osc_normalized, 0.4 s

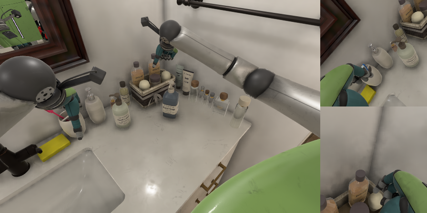R 751 -53 222, 29 31 -91, 75 -67 0, 40, tips 15 9 124, 15 84 125, 6 44 74, -10 40 66, -21 39 60. L 451 276 239, 0 0 -100, -100 -7 0, 96, tips 15 12 123, 21 -106 124, 4 -106 125, -13 -107 122, -28 -104 102. Camera 69 155 571, 72 -22 -66, -31 -95 -2

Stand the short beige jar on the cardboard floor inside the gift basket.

[-0.281, -0.086, 0.193, 0.003, 0.005, 0.011, 0.17, 0.000, 0.000, 0.000, 0.000, 0.000, 0.000, 0.000, 0.000, 0.000, 0.000, 0.000, 0.000, 0.000, 0.000, 0.000, 0.000, 0.000, 0.000, 0.000, 0.000, 0.000, -1.00, 0.000, 0.000, 0.000, 0.000, 0.000, 0.000, 0.000, 0.000, 0.000, 0.000, 0.000, 0.000, 0.000, 0.000, 0.000]
